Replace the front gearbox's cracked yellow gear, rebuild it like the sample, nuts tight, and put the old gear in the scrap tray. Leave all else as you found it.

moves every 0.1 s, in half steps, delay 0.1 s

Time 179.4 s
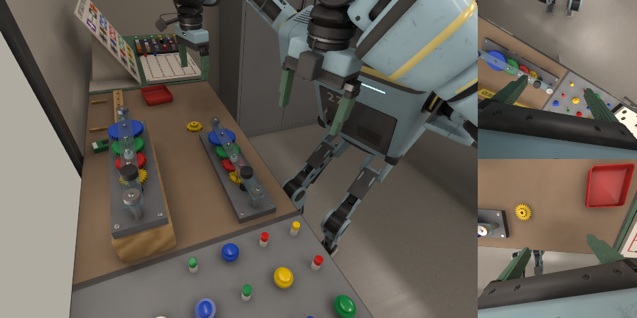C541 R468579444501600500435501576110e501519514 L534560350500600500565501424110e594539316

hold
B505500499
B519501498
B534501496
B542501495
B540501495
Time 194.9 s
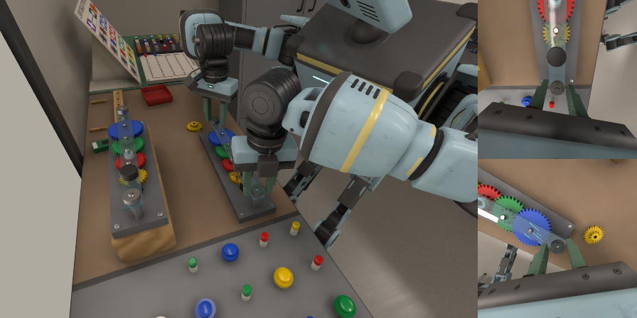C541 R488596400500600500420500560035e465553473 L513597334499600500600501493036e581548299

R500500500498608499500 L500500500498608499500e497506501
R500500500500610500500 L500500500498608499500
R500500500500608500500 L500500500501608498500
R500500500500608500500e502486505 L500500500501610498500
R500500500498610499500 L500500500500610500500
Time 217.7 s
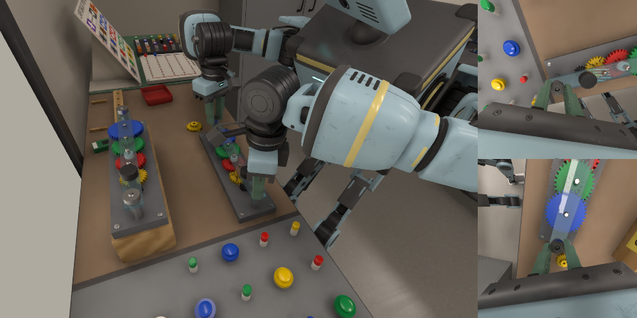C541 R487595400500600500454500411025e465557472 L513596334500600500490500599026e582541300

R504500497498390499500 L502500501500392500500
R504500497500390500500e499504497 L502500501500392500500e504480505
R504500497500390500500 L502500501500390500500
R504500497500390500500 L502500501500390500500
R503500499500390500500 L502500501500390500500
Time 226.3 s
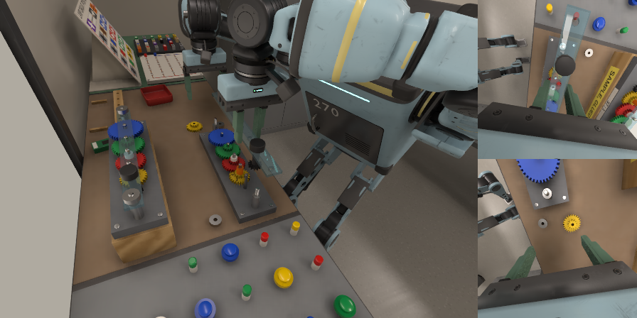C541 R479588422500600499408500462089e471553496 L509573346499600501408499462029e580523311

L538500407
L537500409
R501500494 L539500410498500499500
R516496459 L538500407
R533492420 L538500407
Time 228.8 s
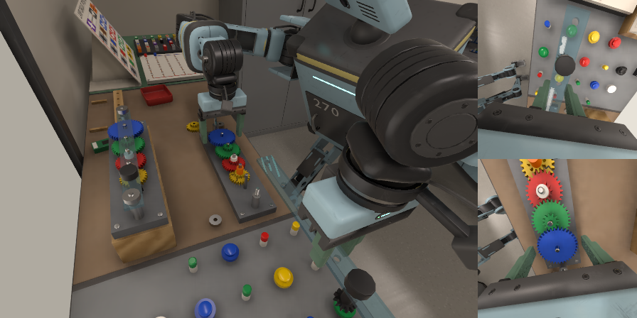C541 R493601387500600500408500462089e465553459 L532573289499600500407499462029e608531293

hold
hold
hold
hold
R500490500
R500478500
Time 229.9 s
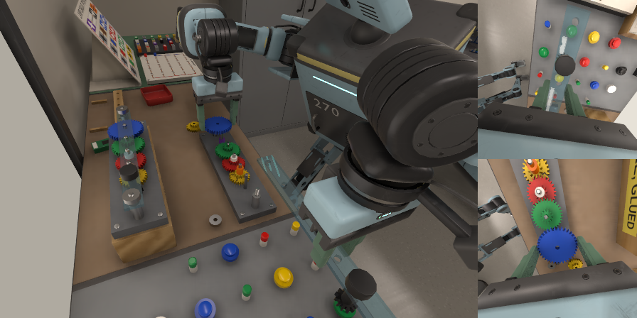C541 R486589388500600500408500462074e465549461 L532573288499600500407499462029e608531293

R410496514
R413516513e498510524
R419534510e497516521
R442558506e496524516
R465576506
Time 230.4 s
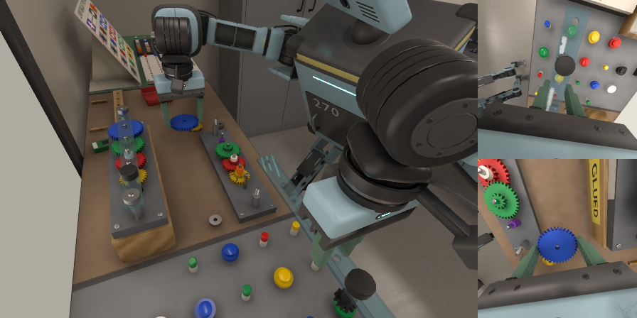C541 R465595391501600500408500462074e465553467 L532573288499600500407499462029e608531293

R485580503
R496568500
R500552500
R500534500
R500516500
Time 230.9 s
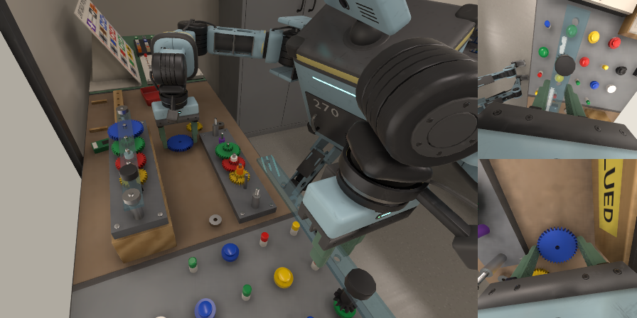C541 R463612391500600499408500462074e464561468 L532573288499600500407499462029e608531293

hold
hold
R502500501500500500514
R502500501500500500512
hold
hold
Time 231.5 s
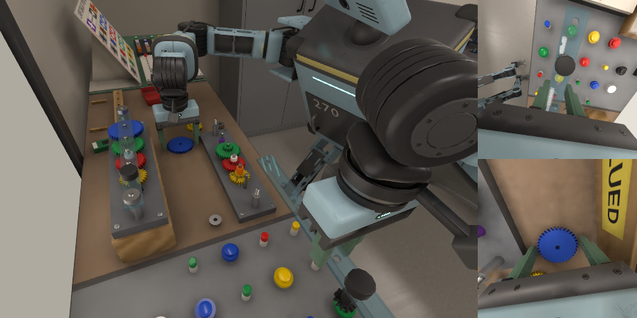C541 R463612391500600499408500462086e464561468 L532573289499600500407499462029e608531293

R500496500
R500486500
R500470500
R500456500
R505436496500500500503e502464492
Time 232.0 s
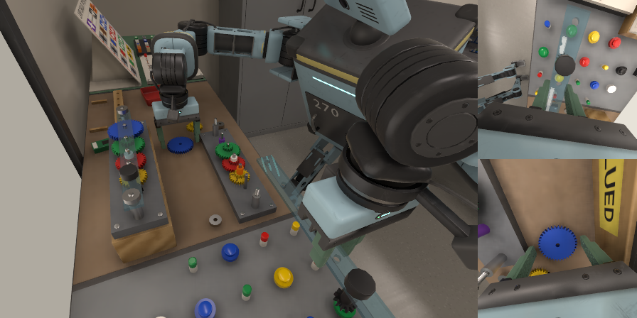C541 R463608391500600499408500462086e464559468 L532573289499600500407499462029e608531293

R514414492
R534412485500500500494
R562430475
R584458464500500500492
R594480459e508478445
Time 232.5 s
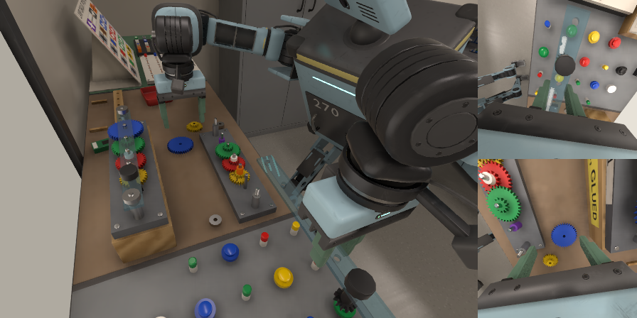C541 R473588387500600499408500462081e465549461 L532573289499600500407499462029e608531293

R595498457e510482441
R591508459e511492440
R578516468e509498450
R551524478 L500498500
R526522490
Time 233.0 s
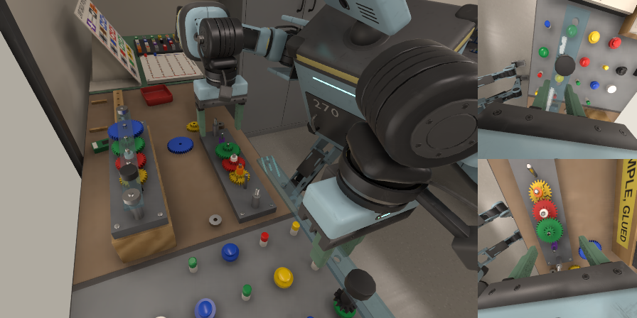C541 R496589377500600500408500462081e468547447 L532573288499600500407499462029e608531293

hold
hold
hold
R500518500
R500536500
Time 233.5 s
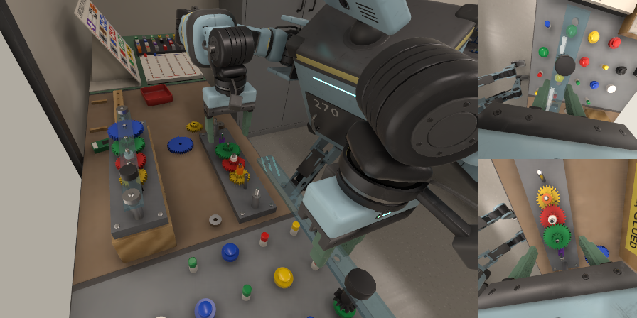C541 R498592376500600500408500462081e468548446 L532573289499600500407499462029e608531293

R500546500
R500544500
R500532500
R500518500
R500508500
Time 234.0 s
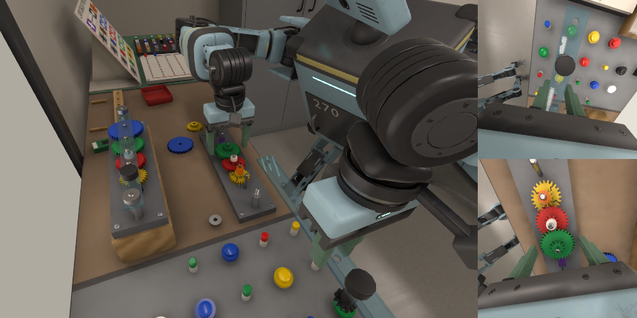C541 R498602376500600500408500462081e467554446 L532573288499600500407499462029e608531293

hold
hold
R500500500500500500473
hold
hold
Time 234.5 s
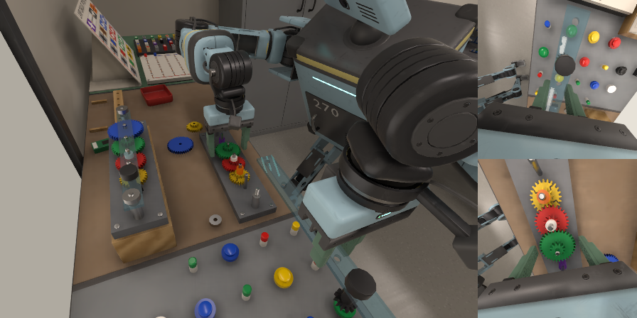C541 R498603376500600500408500462067e467554446 L532573288499600500407499462029e608531293

hold
hold
hold
R500486500
R500472500
R500452500e504470500
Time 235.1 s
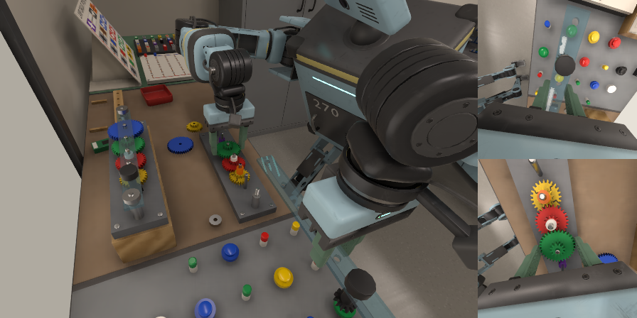C541 R498600376500600499408500462066e467553446 L532573288499600500407499462029e608531293

R493440501e506462501
R460444494
R424464488
R403484485
R400510486
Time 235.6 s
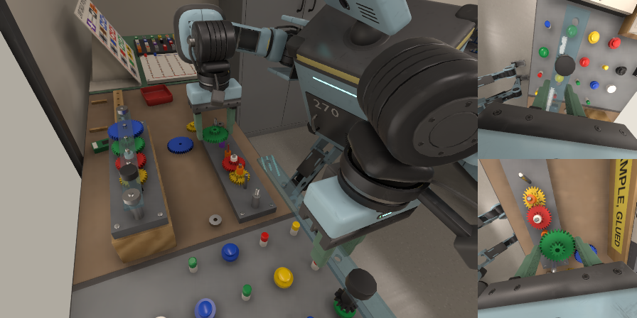C541 R484589374501600500408501462066e467548448 L532573288499600500407499462029e608531293

R416544487
R438574488e495536502
R467588493e494536506
R489586499
R500568500500500500500
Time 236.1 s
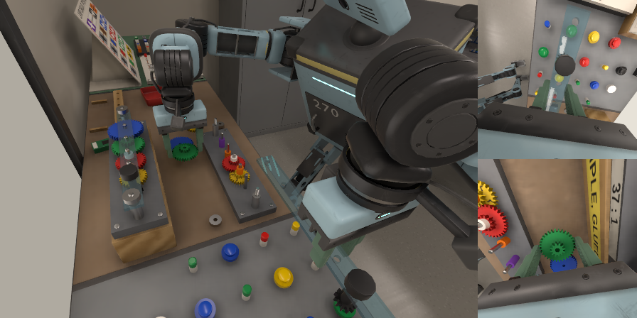C541 R470606371500600500408500462066e466557448 L532573288499600500407500462029e608532293

R500544500
R500520500
hold
hold
R500500500500500500514
R500500500500500500512
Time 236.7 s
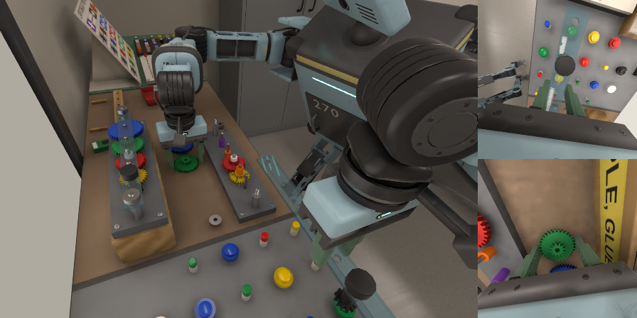C541 R470612371501600500407500462066e466560449 L532573288499600500407499462029e608531293

hold
hold
hold
R500492500
R500480500
R500462500
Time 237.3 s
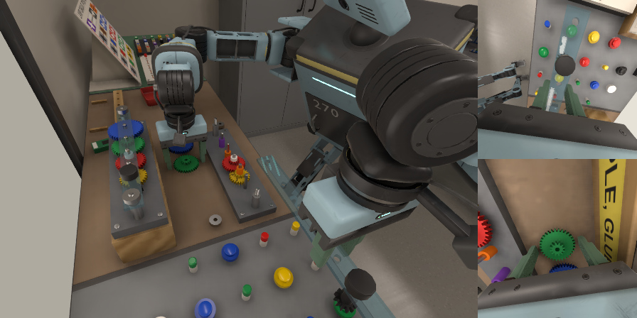C541 R470610371501600500407500462078e466559449 L532573288499600500407499462029e608531293

R503448499500500500486
R510428499e505464496
R518416496500500500480e507454492
R542422491e511454485
R566442489500500500486
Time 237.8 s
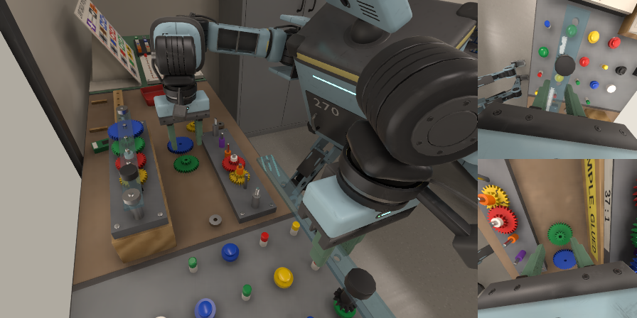C541 R475592370501600499408500462049e467549447 L532573289499600500407499462029e608531293

R583466487
R589486483500500500495
R589504483
R579512485
R556518490
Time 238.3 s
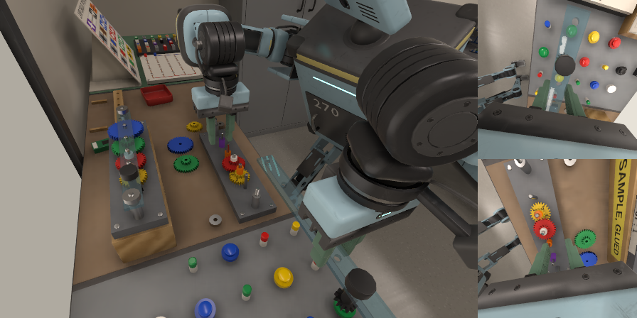C541 R497589366500600499408500462031e470547438 L532573288499600500407499462029e608531293

R532522495
R513516498
R505508498
hold
R500500500
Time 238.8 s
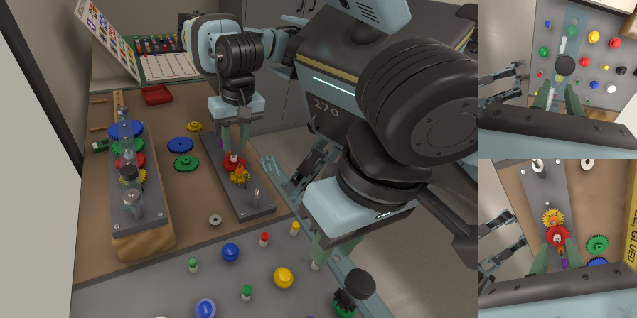C541 R502592366500600500408500462031e471548436 L532573288499600500407499462029e608531293

R499502502
R499512502e500500500
R500526500e498504503
R500534500
R500534500
R500526500
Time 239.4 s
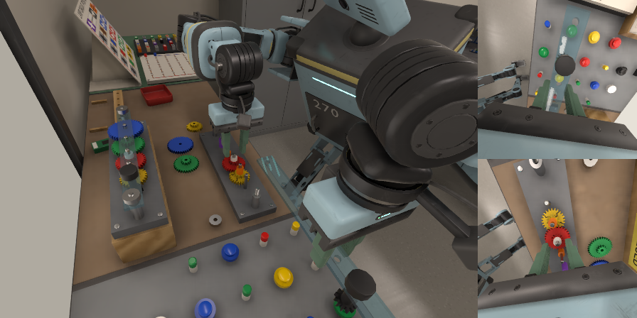C541 R502598366501600500407500462031e470551436 L532573288499600500407499462029e608531293

R500516500
R500508500
hold
R500500500
R500498500500500500476
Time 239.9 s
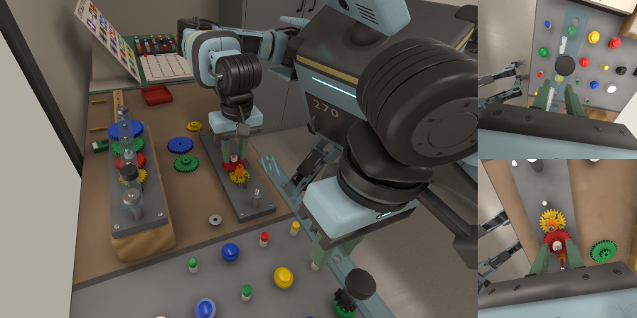C541 R502601366501600500407500462031e470552436 L532573288499600500407499462029e608531293

hold
hold
hold
hold
hold
R500490500
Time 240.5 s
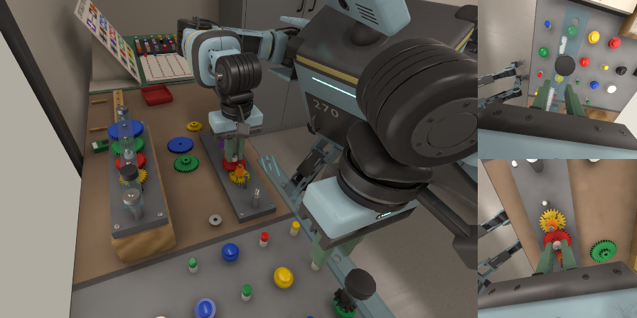C541 R502600366501600500407500462015e470552436 L532573288499600500407499462029e608531293

R500478500
R500462500
R496452500
R465454492
R434466484
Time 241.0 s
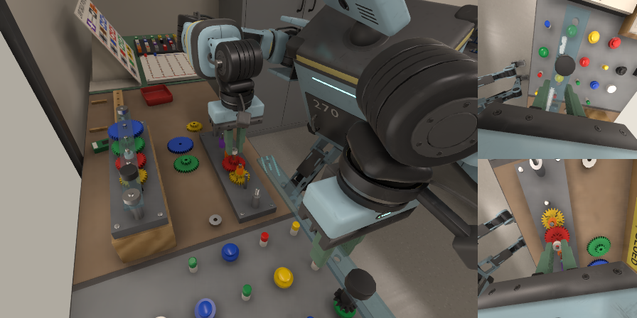C541 R501592366500600499408500462015e471548436 L532573288499600500407499462029e608531293

R413492479e500496500
R413518479
R435552485
R459578491
R480584495
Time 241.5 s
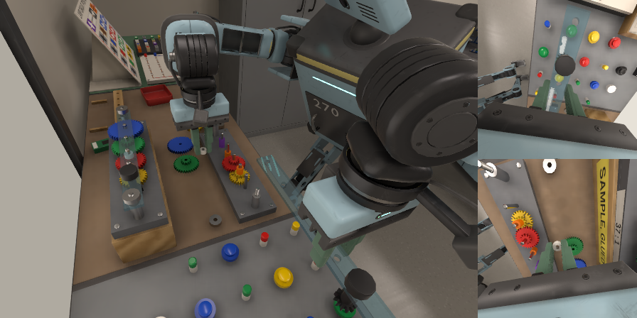C541 R481596361501600500408501462015e470553437 L532573288499600500407499462029e608531293

R494576499
R500558500500500500500e498520499
R500538500e499510502
R503518499e499510502
R502508501e499506502
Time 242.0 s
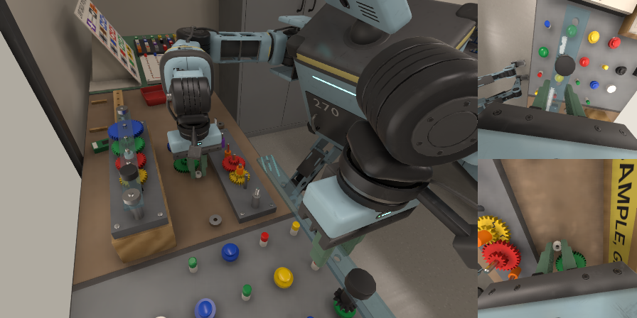C541 R480612360501600500408501462015e469559437 L532573288499600500407499462029e608531293

hold
hold
R500500500500500500515
R500500500500500500512
hold
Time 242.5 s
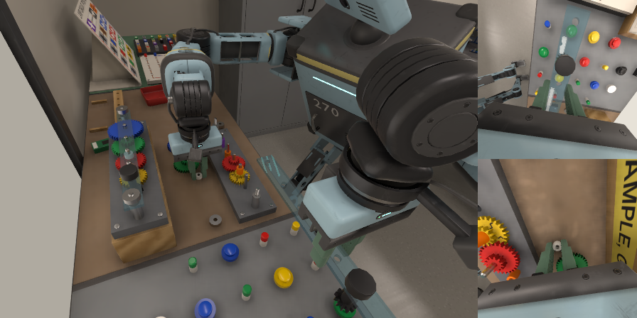C541 R480612360501600499407501462018e469559437 L532573288499600500407499462029e608531293

hold
R500498500
R500490500
R500480500
R500466500
R500452500500500500517
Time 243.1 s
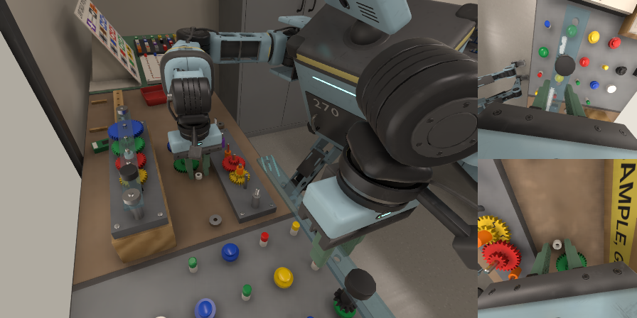C541 R480609360501600499407501462027e469557437 L532573288499600500407499462029e608531293

R506430501
R516412504500500500528
R541418509e508454498
R565438515500500500514e508458498
R579470519
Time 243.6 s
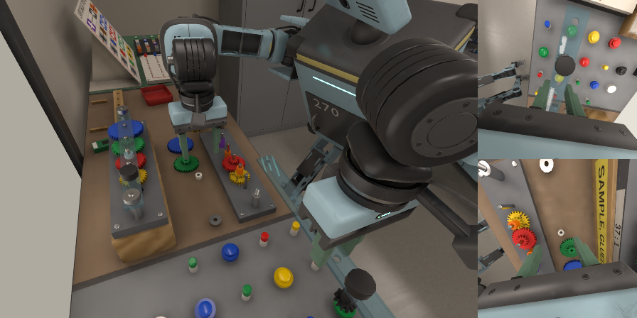C541 R486590362501600499408500462068e471547437 L532573289499600500407499462029e608531293

R581498520
R562516516
R538526510
R516520504
R504508500
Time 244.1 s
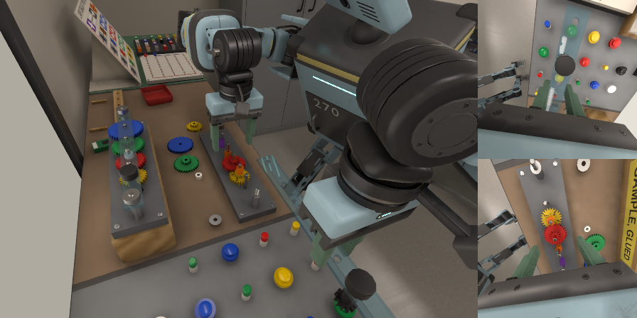C541 R501591366500600499407500462073e471548436 L532573288499600500407499462029e608531293

hold
hold
R500522500
R502544501
R500556500e496520500
